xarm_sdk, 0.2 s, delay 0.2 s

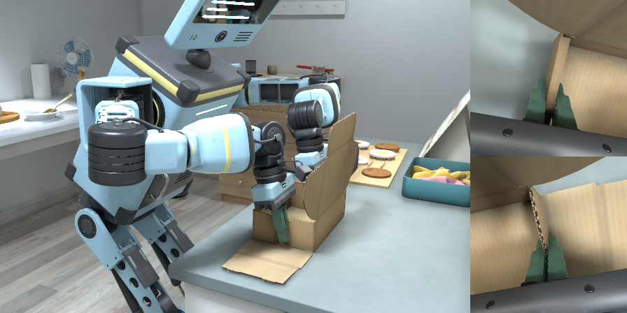R 478 -245 27, 26 -1 -97, -3 -100 0, 2. L 490 -26 40, 22 -1 -97, -5 -100 0, 10. Base. Camera 780 -1100 447, -42 87 -27, 90 44 1
right.set_servo_cartesian([478.4, -244.8, 27.3, -180.0, -15.0, -1.8])
right.set_gripper_position(18)
left.set_servo_cartesian([489.6, -25.9, 40.3, 179.9, -12.9, -2.9])
left.set_gripper_position(75)
base.move(0.0, 0.0, 0.0)

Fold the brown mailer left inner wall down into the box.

right.set_servo_cartesian([478.3, -244.4, 22.5, -179.8, -14.7, -1.5])
right.set_gripper_position(0)
left.set_servo_cartesian([490.1, -27.0, 34.1, 179.5, -16.8, -3.2])
left.set_gripper_position(67)
